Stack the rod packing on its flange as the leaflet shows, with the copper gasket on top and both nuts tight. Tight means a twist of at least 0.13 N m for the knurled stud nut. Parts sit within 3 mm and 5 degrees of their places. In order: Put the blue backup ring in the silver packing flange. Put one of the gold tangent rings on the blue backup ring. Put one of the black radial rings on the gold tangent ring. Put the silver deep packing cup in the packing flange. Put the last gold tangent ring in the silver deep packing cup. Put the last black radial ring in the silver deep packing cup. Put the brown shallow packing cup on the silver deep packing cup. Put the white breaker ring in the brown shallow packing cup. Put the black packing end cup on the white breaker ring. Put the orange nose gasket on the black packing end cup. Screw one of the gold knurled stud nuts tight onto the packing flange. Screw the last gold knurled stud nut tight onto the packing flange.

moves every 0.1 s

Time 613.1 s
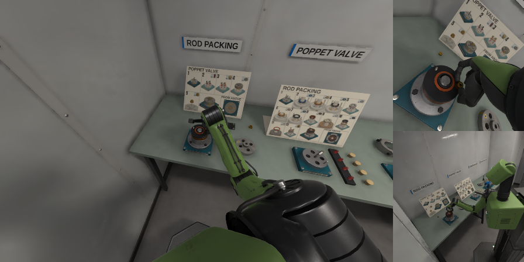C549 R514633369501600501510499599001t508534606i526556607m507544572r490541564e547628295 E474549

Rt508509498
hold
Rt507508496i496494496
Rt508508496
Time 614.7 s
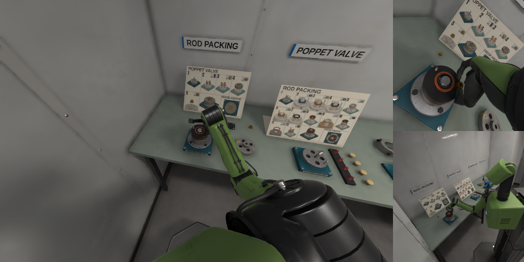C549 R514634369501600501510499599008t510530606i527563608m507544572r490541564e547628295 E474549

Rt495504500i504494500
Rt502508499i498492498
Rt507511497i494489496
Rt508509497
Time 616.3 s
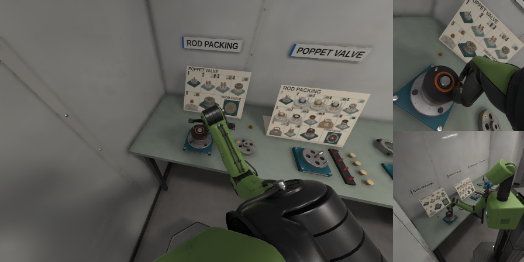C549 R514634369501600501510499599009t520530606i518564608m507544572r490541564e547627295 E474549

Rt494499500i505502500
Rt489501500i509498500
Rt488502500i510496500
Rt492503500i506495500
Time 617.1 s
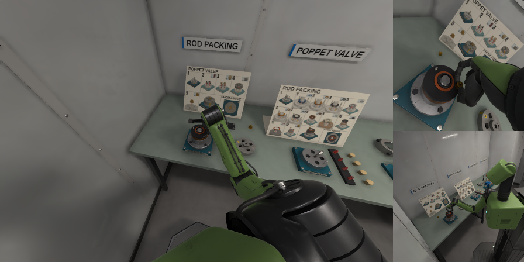C549 R514633369501600501510499599000t508535607i526556608m507544572r490541564e547628295 E474549

hold
Rt508507496i496494496
Rt508508496
Rt508508496i496494496
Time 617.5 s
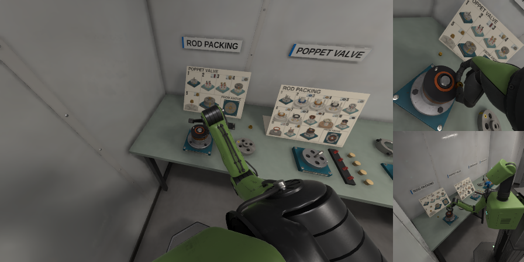C549 R514633369501600501510499599003t512533607i524558609m507544572r490541564e547628295 E474549

Rt508508495i496493495
Rt507509495
Rt506509495i498491495
hold
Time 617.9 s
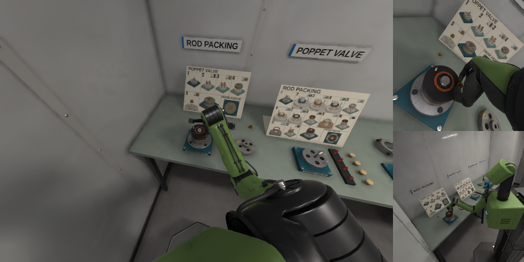C549 R514633369501600501510499599005t519533607i519560609m507544572r490541564e547628295 E474549

Rt502499499i499501499
Rt501497499i499504499
Ri499505500
Rt496498500i503503500
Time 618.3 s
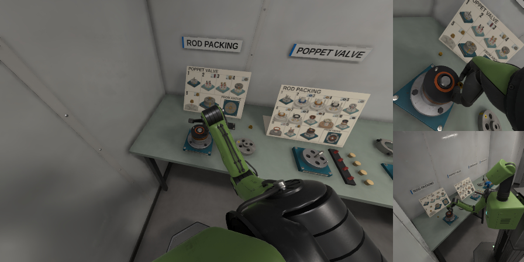C549 R514634369501600501510499599010t520530606i518564608m507544572r490541564e547627295 E474549

Rt491500500i508500500
Rt488502500i511497500
R500500500t490503500i508496500
Rt496505500i502494499
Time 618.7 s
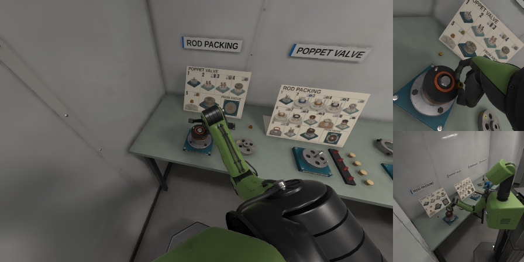C549 R514634369501600501510499599006t507531606i529561608m507544572r490541564e547628295 E474549

Rt503509499i497491498
Rt507511497i494489496
Rt508509497
hold
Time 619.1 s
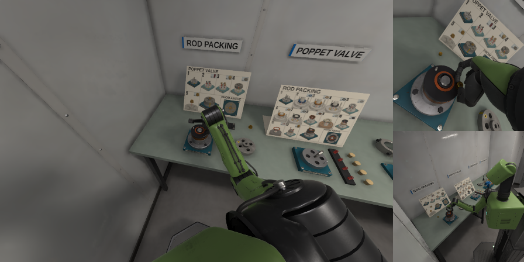C549 R514633369501600501510499599001t509534607i526556608m507544572r490541564e547628295 E474549

Rt507508496i496494496
Rt508508496
Rt508508496i495494496
Rt508508495
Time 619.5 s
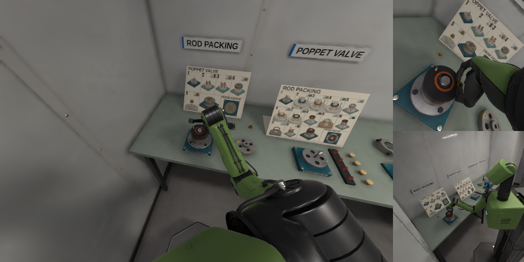C549 R514633369501600501510499599003t514533608i523559609m507544572r490541564e547628295 E474549

Rt507509495i496493496
Rt506509495
hold
Rt502499499i499500499
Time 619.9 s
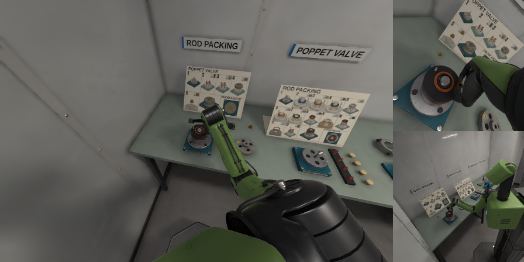C549 R514633369501600501510499599005t519532607i519560609m507544572r490541564e547628295 E474549

Rt501498499i499504499
Rt501497499i499505499
Rt498498500i501504500
Rt493499500i506501500
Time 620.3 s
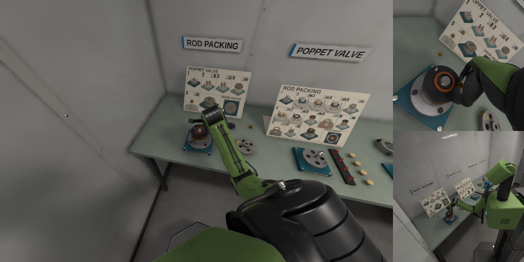C549 R514634369501600501510499599010t519529606i518564608m507544572r490541564e547628295 E474549

Rt489501500i510498500
Rt489503500i510496500
R500500500t494504500i505495500
Rt501507499i499492499
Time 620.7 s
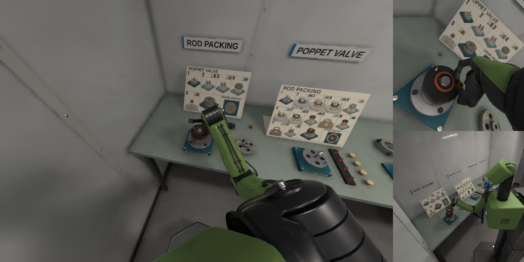C549 R514634369501600501510499599005t507532607i529560608m507544572r490541564e547628295 E474549

Rt506511498i495490497
Rt507511497i494490496
Rt507508497i496494497
Ri496494496
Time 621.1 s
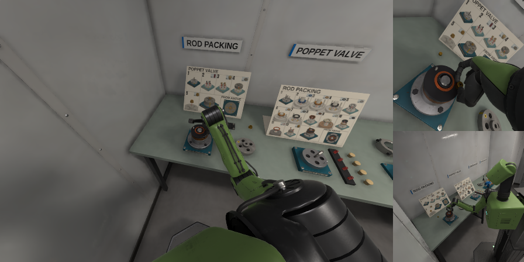C549 R514633369501600501510499599001t509534607i526556608m507544572r490541564e547628295 E474549

Rt508508496i496494496
Rt508508496i496494496
Rt508508495i495494495
Rt508509495
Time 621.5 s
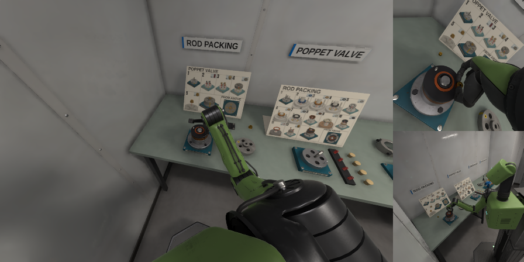C549 R514633369501600501510499599004t515533608i522559609m507544572r490541564e547628295 E474549

Ri497492495
Rt505509495
hold
Rt501499499i499502499
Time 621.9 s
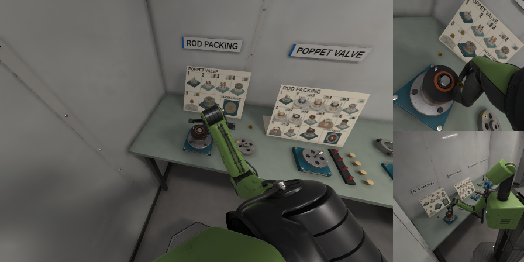C549 R514633369501600501510499599005t519532607i519560609m507544572r490541564e547628295 E474549

Rt501497499i499505500
Rt499497500i499505500
Rt495499500i504503500
Rt490501500i508499500
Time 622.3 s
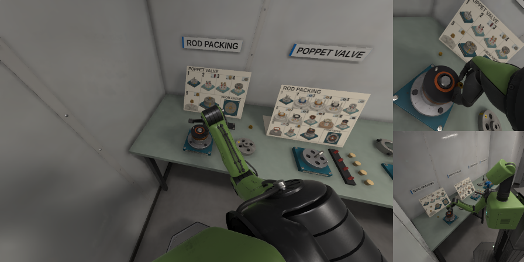C549 R514634369501600501510499599010t516530607i521565609m507544572r490541564e547628295 E474549

Rt488502500i511496500
Rt491503500i507495500
Rt498506499i501494499
Rt505509498i496491497
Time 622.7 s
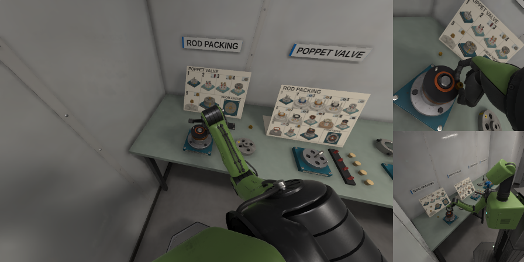C549 R514634369501600501510499599005t506532607i529559609m507544572r490541564e547628295 E474549

Rt507511497i494490496
Rt508509497
hold
Rt507508496i496494496
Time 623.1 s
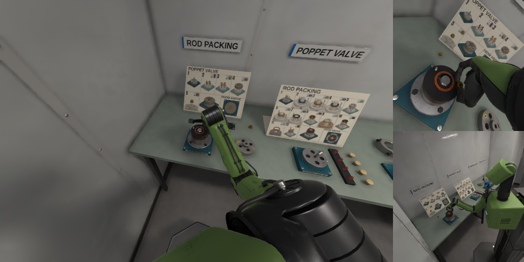C549 R514633369501600501510499599002t510534607i526556608m507544572r490541564e547628295 E474549

Rt508508496
Ri496494496
Rt508509495i496493496
Rt508509495
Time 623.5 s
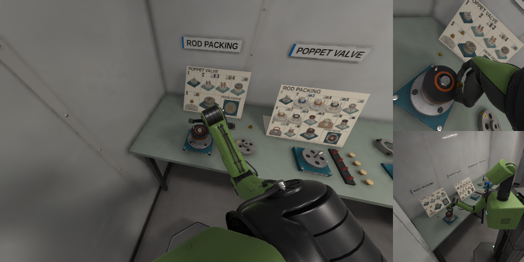C549 R514633369501600501510499599004t515533608i521559609m507544572r490541564e547628295 E474549

Ri498492495
Ri499491495
Rt502499499i498501499
Rt501498499i498504499
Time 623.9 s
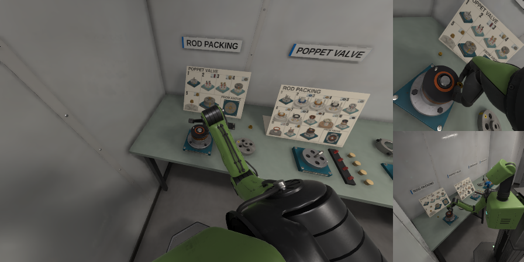C549 R514634369501600501510499599006t519532607i518560609m507544572r490541564e547628295 E474549

Rt501497499i499505499
Rt497498499i502504500
Rt492500500i507501500
Rt488502500i510497500
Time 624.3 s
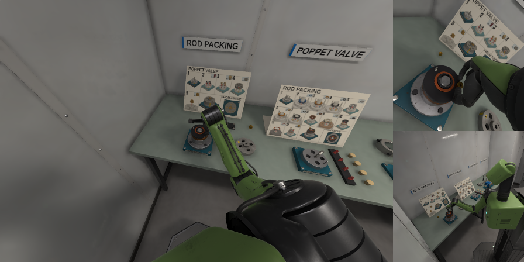C549 R514634369501600501510499599010t514530606i523565608m507544572r490541564e547628295 E474549

Rt489503500i509496500
R500500500t495504500i504494500
Rt502508499i498492498
Rt507511497i495489496
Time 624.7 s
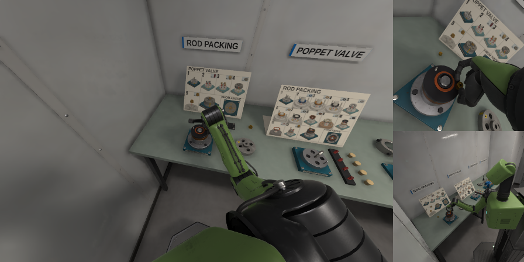C549 R514634369501600501510499599002t507534607i527556607m507544572r490541564e547628295 E474549

Rt508509497i495492496
hold
Rt507508497
Rt508508496i496494496
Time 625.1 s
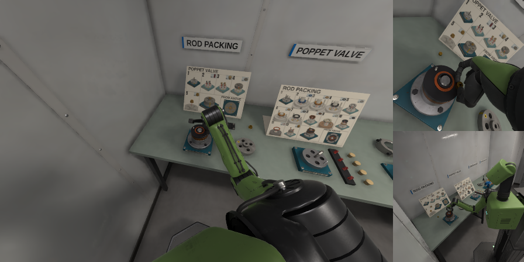C549 R514633369501600501510499599001t510534607i526556608m507544572r490541564e547628295 E474549

Rt508508496i495494496
Rt508508495i495494496
Rt508508495i496493496
Rt507509495
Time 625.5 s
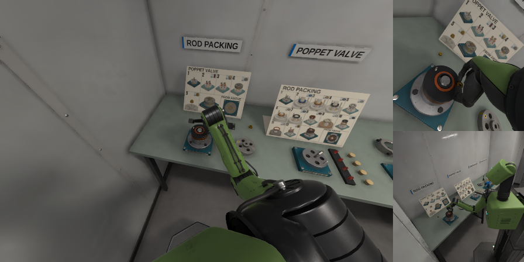C549 R514633369501600501510499599005t517533607i520560609m507544572r490541564e547628295 E474549

hold
Rt501499499i498500499
Rt501498499i498503499
Rt501497499i498505500
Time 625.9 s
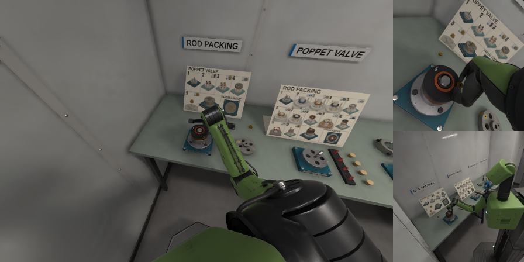C549 R514634369501600501510499599007t519531606i518562608m507544572r490541564e547628295 E474549

Rt499498500i500504500
Rt494499500i505502500
Rt490501500i510498500
Rt488502500i511496500
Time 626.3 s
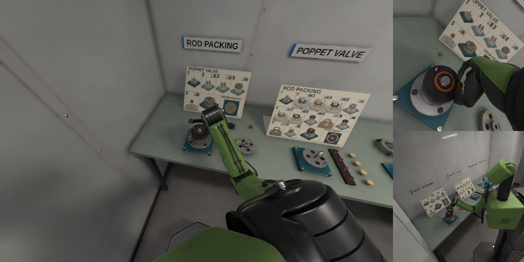C549 R514634369501600501510499599009t512530606i525564609m507544572r490541564e547628295 E474549

Rt492503500i506495500
Rt499507499i500493498
Rt505510498i495490497
Rt507512497i494490496
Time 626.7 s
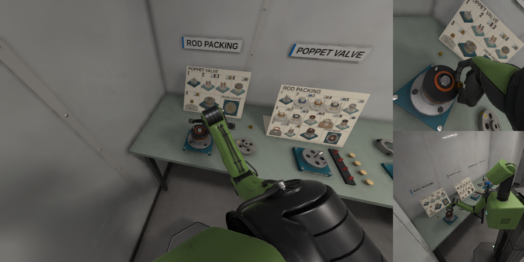C549 R514634369501600501510499599001t508534607i527555607m507544572r490541564e547628295 E474549

Rt508508498
Rt508508497i496494497
Rt508507496i496494496
Rt508508496i496494496
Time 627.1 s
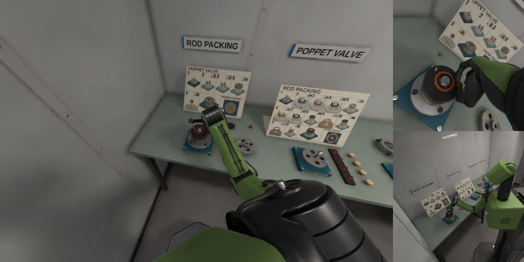C549 R514633369501600501510499599002t511533608i525557609m507544572r490541564e547628295 E474549

Rt508508495i496494495
Rt508509495i496493495
Rt507509495
Rt506509495
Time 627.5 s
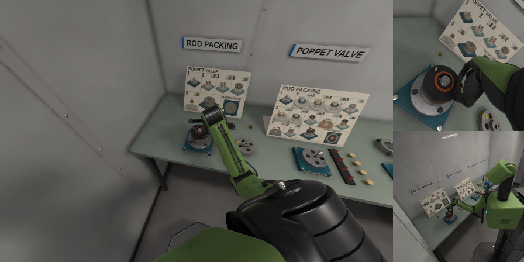C549 R514633369501600501510499599005t517533607i520560609m507544572r490541564e547628295 E474549

hold
Rt502499499i498501499
Rt502497499i498505500
Rt500497500
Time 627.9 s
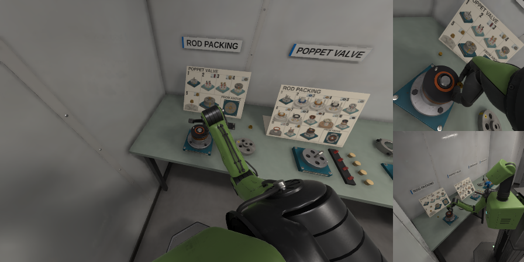C549 R514634369501600501510499599008t520530606i518563609m507544572r490541564e547628295 E474549

Rt496498500i503503500
Rt491500500i508499500
Rt488502500i510497500
Rt490503500i508495500
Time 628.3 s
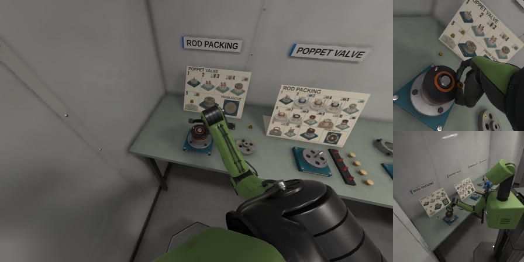C549 R514634369501600501510499599008t509530607i527563609m507544572r490541564e547628295 E474549

Rt497505500i503494499
Rt503509498i497491497
Rt507511497i494490496
Rt508509497
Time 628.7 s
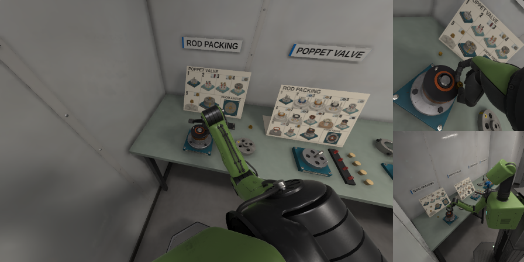C549 R514634369501600501510499599001t508534607i526555608m507544572r490541564e547628295 E474549

hold
Rt507508496i496494496
Rt508508496
Ri495494496
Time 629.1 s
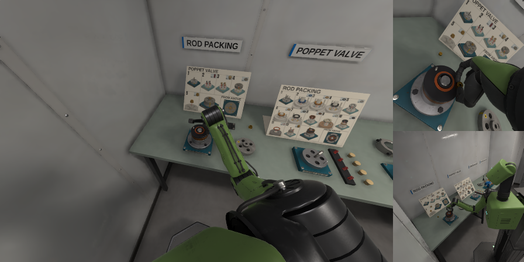C549 R514633369501600501510499599002t511534607i525557608m507544572r490541564e547628295 E474549

Rt508508495
R500502501t507509495i496493496
Rt507509494
Ri499491495
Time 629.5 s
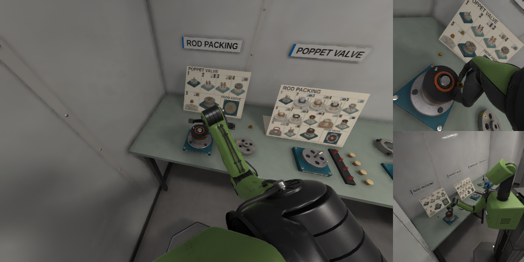C549 R514633370501600501510499599005t519533607i519560609m507544572r490541564e547628295 E474549

Rt501499499i498500499
Rt501498499i499503499
Rt500497500i499505500
Rt498498500i502504500
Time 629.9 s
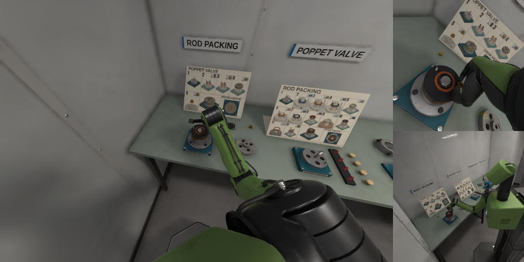C549 R514634369501600501510499599009t520530607i518564609m507544572r490541564e547628295 E474549

Rt493499500i506501500
Rt489501500i510498500
Rt488503500i509496500
Rt493504500i505495500
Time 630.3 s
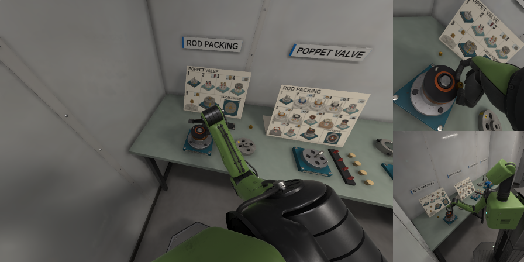C549 R514634369501600501510499599008t509530607i527562609m507544572r490541564e547628295 E474549

Rt501507499i499492498
Rt506510497i495490496
Rt507511497i494490496
Rt507508497i496495497
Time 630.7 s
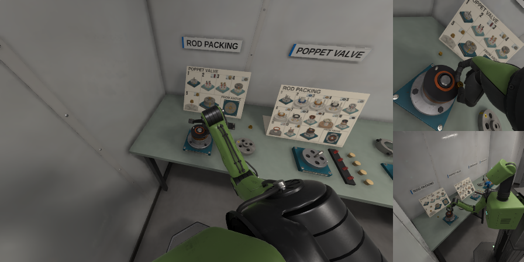C549 R514634369501600501510499599001t508534607i526556608m507544572r490541564e547628295 E474549

Rt508508497
Rt508508496i496494496
Rt508508495i496494496
Rt508509495i496494496
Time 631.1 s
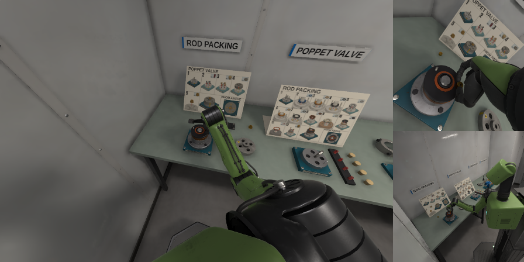C549 R514634369501600501510499599003t513533608i523559609m507544572r490541564e547628295 E474549

Rt507509495i496493496
Rt507509495
hold
hold
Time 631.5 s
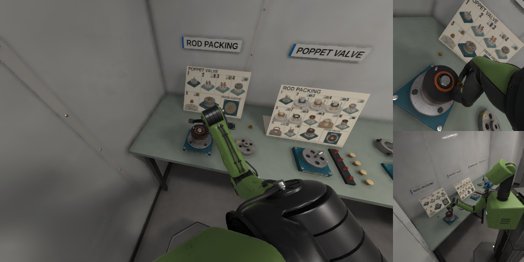C549 R514634369501600501510499599005t519532607i519560609m507544572r490541564e547628295 E474549

Rt501499499i499502500
Rt501497499i499505500
Rt499497499
Rt495499500i504503500
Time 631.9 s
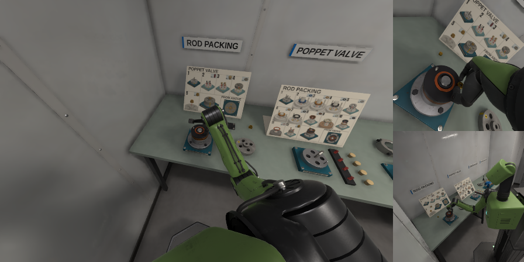C549 R514634369501600501510499599010t519529606i518564609m507544572r490541564e547628295 E474549

Rt490501500i509499499
Rt488502500i511496499
Rt491503500i507495500
Rt498506499i501494499
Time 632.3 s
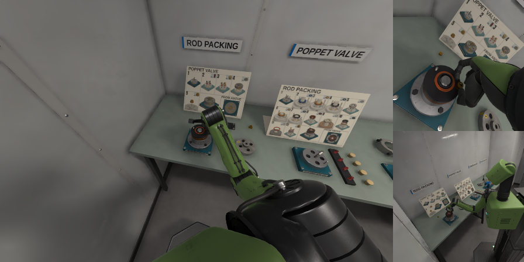C549 R514634369501600501510499599006t506532607i529560609m507544572r490541564e547628295 E474549

Rt504509498i495491497
Rt507511497i494490496
Rt508509497
Ri496494497
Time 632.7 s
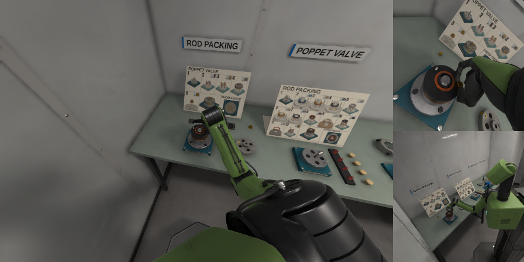C549 R514634369501600501510499599001t509534607i526556608m507544572r490541564e547628295 E474549

Rt507508496
Rt508508496i496494496
Ri496494496
Rt508508495
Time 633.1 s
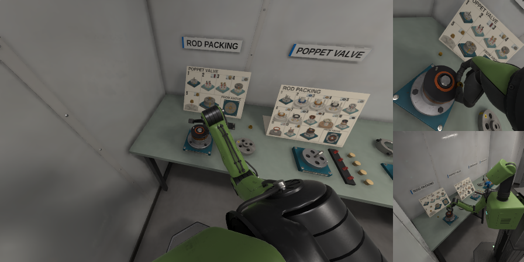C549 R514634369501600501510499599003t514533608i523559609m507544572r490541564e547628295 E474549

Rt507509495i496493496
Rt506509495
Rt505509495
Rt502499499i499501499
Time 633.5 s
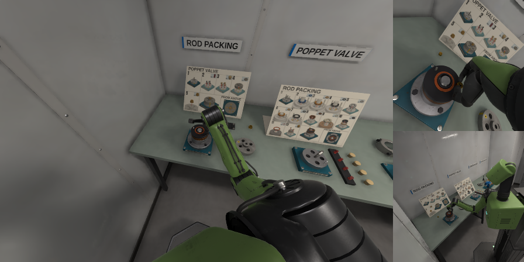C549 R514634369501600501510499599005t519532607i518560609m507544572r490541564e547628295 E474549

Rt501498499i499504499
Rt500497499i499505499
Rt497498500i502504500
Rt492500500i507500500
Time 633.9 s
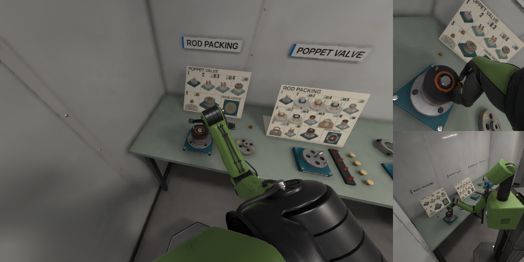C549 R514634369501600501510499599010t518530606i519565608m507544572r490541564e547628295 E474549

Rt488502500i510497500
R500500500t489502500i509496500
Rt495504500i504495500
Rt502508499i498492498
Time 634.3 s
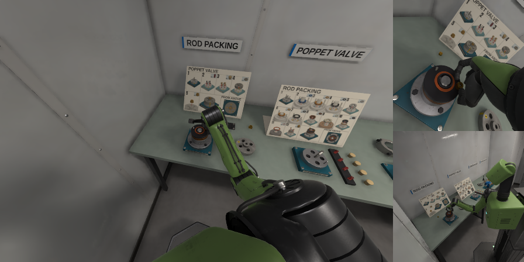C549 R514634369501600501510499599005t506532607i529560608m507544572r490541564e547628295 E474549

Rt507511497i495489496
Rt509509497i495491496
hold
Ri495495497
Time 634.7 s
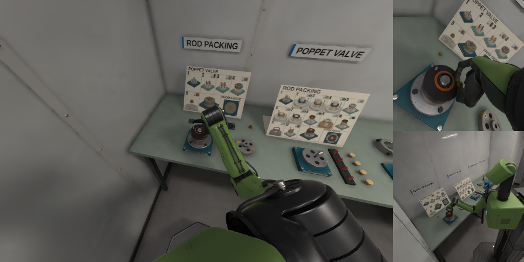C549 R514634369501600501510499599001t510534607i527555608m507544572r490541564e547628295 E474549

Rt507508496
Rt508508496i495494496
Rt508508495i496494496
Rt508509495i496493496
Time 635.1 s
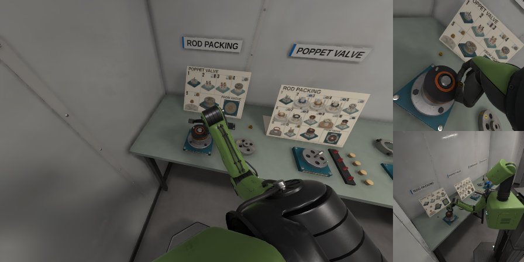C549 R514634369501600501510499599004t514533607i522559609m507544572r490541564e548628295 E474549

Rt507509495
Rt507509495
Rt504499499i499500499
Rt503498499i499503500
